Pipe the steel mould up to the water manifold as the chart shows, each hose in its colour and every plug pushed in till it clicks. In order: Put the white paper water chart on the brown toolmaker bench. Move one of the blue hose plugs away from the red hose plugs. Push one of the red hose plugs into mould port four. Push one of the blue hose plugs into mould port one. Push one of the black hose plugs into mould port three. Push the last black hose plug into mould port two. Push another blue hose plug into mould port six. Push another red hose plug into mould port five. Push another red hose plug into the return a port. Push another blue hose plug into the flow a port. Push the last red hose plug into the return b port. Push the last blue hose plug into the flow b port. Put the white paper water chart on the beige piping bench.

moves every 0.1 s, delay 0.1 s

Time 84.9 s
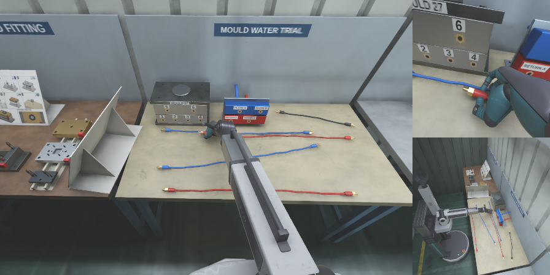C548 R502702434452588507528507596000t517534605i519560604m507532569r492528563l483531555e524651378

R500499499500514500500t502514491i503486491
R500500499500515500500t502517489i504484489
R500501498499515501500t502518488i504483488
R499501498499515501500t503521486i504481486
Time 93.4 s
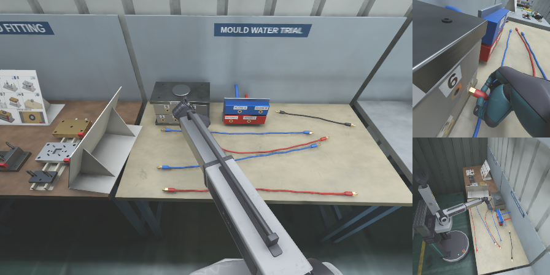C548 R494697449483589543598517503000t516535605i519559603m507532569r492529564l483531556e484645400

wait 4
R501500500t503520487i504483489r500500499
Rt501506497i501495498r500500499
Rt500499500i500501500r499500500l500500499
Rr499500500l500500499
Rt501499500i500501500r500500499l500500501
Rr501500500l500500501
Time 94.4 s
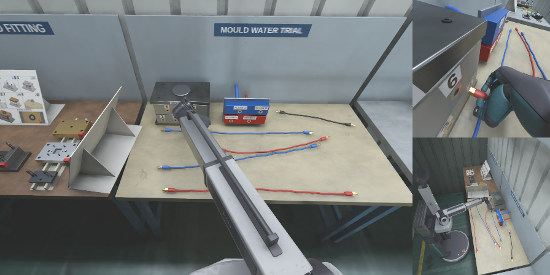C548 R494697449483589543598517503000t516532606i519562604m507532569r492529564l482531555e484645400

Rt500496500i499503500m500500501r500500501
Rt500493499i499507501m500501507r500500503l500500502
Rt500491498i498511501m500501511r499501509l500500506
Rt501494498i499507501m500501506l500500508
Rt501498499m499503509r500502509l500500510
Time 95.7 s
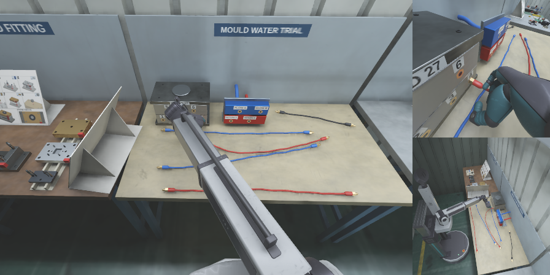C548 R479689442478588542597515521015t517524604i517571605m506536586r492532578l482532570e475639389

R439501499504481498500
R440503500505481498500
R442506498506483498500
R448509496506485498500
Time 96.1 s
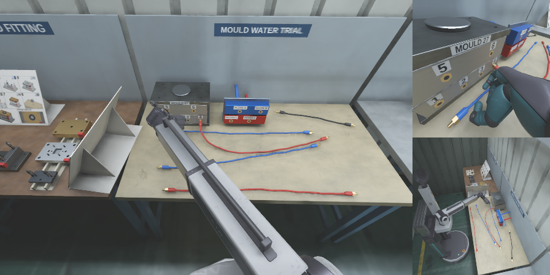C548 R454690441471586541588509546015t517524604i517571605m506536586r492532578l482532570e459643384

R462514496505490499500
R478518497503494500500
R491517499
R497512500
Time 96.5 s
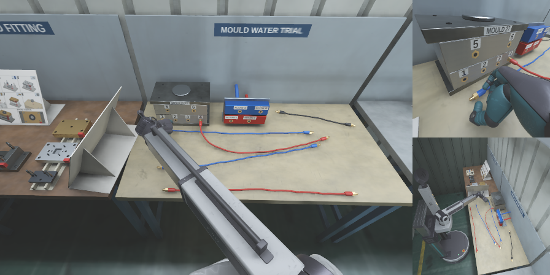C548 R442697440468585542583505555015t517524604i517571605m506536586r492532578l482532570e452650381

hold
R501502500
hold
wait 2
R503500507
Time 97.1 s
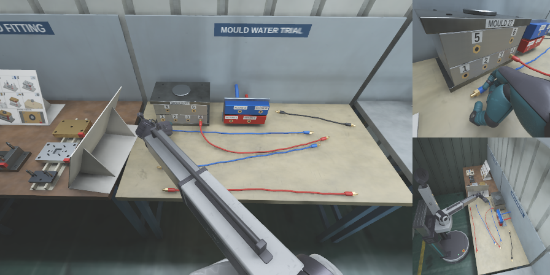C548 R442699440467585542583505555015t517524604i517571605m506536586r492532578l482532570e451651381

R505502514
R506506518500499501500
R507511518
R505514512501500500500
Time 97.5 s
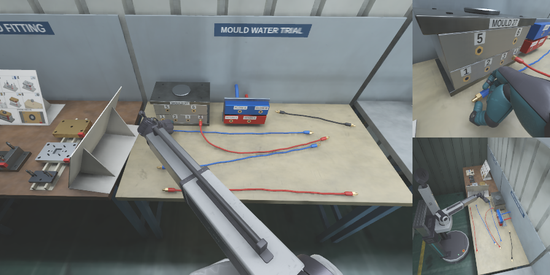C548 R443700445466585541583506556015t517524604i517571605m506536586r492532578l482532570e453654387

R502515505
R501512501
R501508500
R500507497m500501502
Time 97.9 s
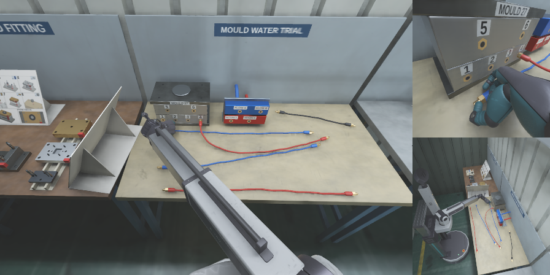C548 R444705448467584542583505556014t517524604i517571605m506535584r492532578l482532570e453658388

R499507494
R500505489m500502504
R500504483
R500504478
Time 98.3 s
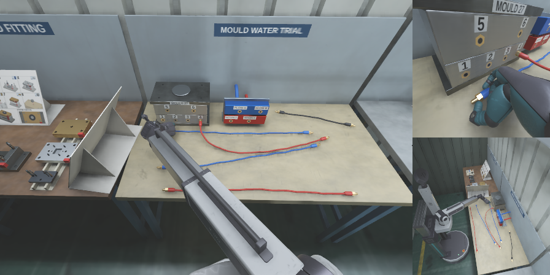C548 R444706444467585542583504556015t517524604i518571605m506536585r492532578l482532570e453658383

R500504477m500501504
R500504478
R500504482
R500504489
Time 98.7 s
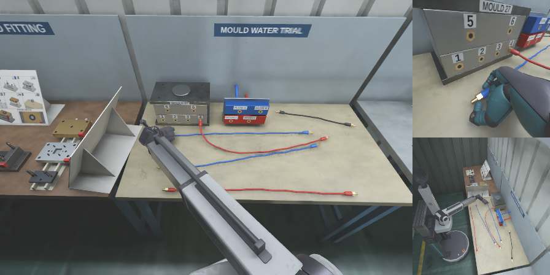C548 R444706435467584542583504556015t517524604i518572605m506536587r492532578l482532570e453658375

R501504496i499499501m500502503
hold
hold
Ri498499500
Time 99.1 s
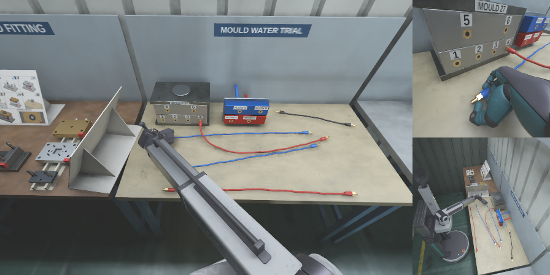C548 R444706433467585542583504556015t517524604i518571606m507537587r492532578l482532570e454658374

hold
R501503500
R503498496499499501500
R505492489499497501500
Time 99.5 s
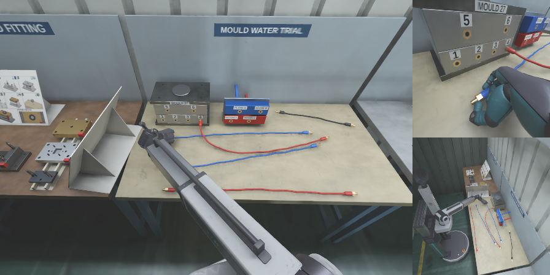C548 R444705433467585541582504557015t517524604i517571606m507537588r492532578l482532570e454657374

R508484474500489501500
R509478460500481501500i500500499m500499499
R508480453500475501500m500499498
R506485453499473500500m500499498
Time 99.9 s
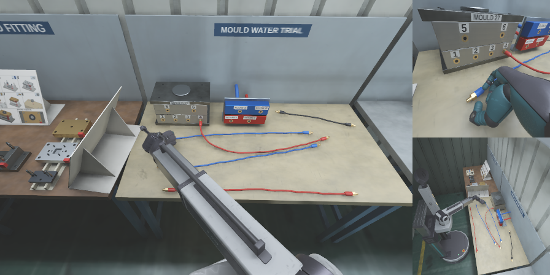C548 R447698418458585532567505574015t517524604i517571605m506537588r492532578l482532570e466650358

R504490458499474500500
R502493466500478500500
R501496475500483500500
R501498482499488500500
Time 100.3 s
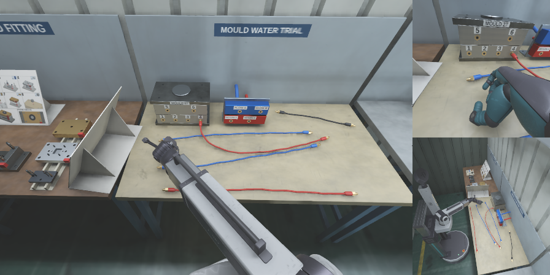C548 R447695402450585518541505591015t517524604i517571605m506537587r492532578l482532570e478647346

R501499491499493500500
hold
hold
hold
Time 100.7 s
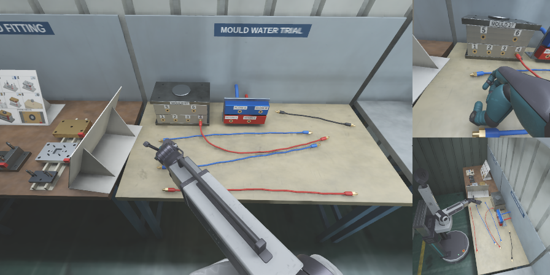C548 R447695399450585514535505594015t517524604i517571605m506537587r492532578l482532570e480646345

hold
B504500500
B515501500
B530501500
B543502500
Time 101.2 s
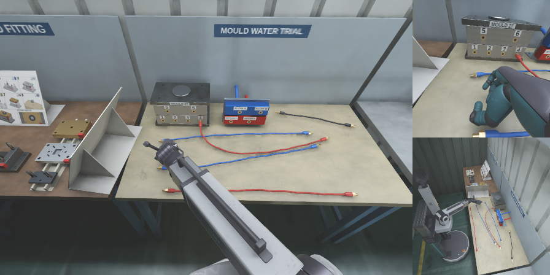C548 R447694403450585514535505594015t517524604i517571605m506537587r492532578l482532570e480647351

B550502500
B551502500
B547502500
B538502500
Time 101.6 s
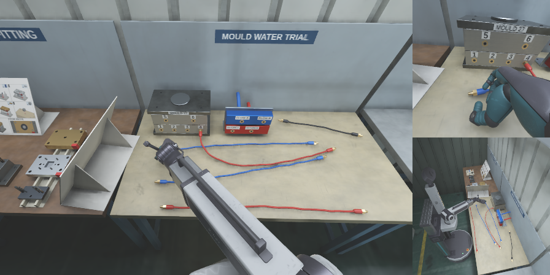C549 R448694404450585514535506594015t517524604i517571605m506537587r492532578l482532570e481645352

B523501500
hold
hold
hold
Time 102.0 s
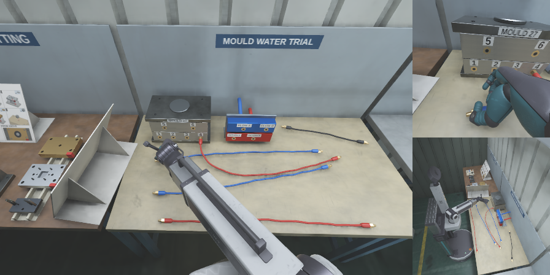C548 R444693399450585514535506594015t517524604i517571605m506537587r492532578l482532570e477644344

hold
hold
hold
hold
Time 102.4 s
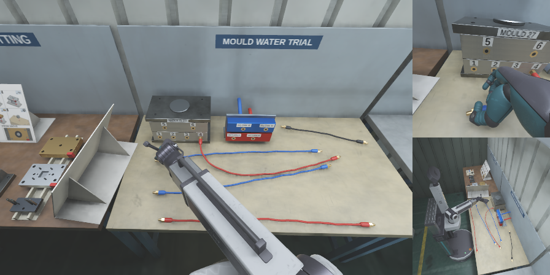C548 R445693398450585514535505594015t517524604i517571605m506537587r492532578l482532570e478645344

R501502498500497500500
R501505496500494499500
R501504497500491498500
R501500499500487497500
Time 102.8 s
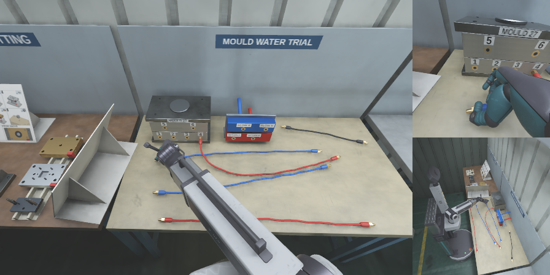C548 R445695397450586511529505596015t517524604i517571605m506537587r492532578l482532570e480646344

R503494498499485497500
R506492495499485498500
R507498494499487499500
R507506495500490499500
